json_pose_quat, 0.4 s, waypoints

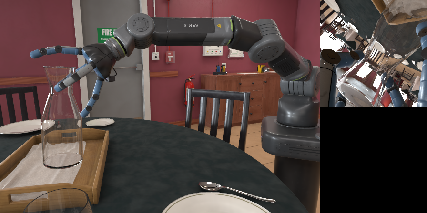R 623 608 289, 59 61 -53, -71 71 1, 48, tips 0 -32 146, 92 0 144, 0 31 146, -89 0 145. Camera 172 1019 347, 39 -90 -21, -92 -40 -2
{"arm": {"position": [0.623, 0.608, 0.289], "rotation": [0.446, -0.333, 0.809, 0.191], "gripper": 0.048, "thumb": [0.000, -0.032, 0.146], "index": [0.092, 0.000, 0.144], "middle": [0.000, 0.031, 0.146], "ring": [-0.089, 0.000, 0.145]}}

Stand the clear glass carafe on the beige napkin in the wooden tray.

{"arm": {"position": [0.723, 0.528, 0.260], "rotation": [0.461, -0.271, 0.830, 0.157], "gripper": 0.033, "thumb": [0.000, -0.006, 0.134], "index": [0.089, 0.000, 0.145], "middle": [-0.002, -0.008, 0.125]}}
